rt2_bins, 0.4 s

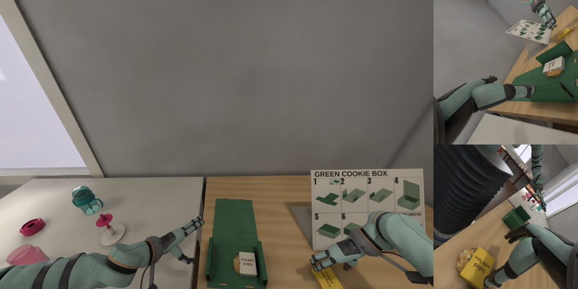R 400 -296 845, 0 1 -100, -10 100 1, 76, tips 12 -5 104, 18 84 105, 3 84 105. L 409 152 856, 30 -22 -93, -75 55 -37, 81, tips 68 -26 87, 22 -120 81, 4 -129 86. Base. Camera 161 11 1382, 87 11 -48, 12 -99 -2

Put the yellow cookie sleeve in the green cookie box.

0 128 119 128 127 128 142 15 128 128 128 128 128 128 128 128 128 128 128 128 128 128 128 0 128 128 128 128 128 128 128 128 128 128 128 128
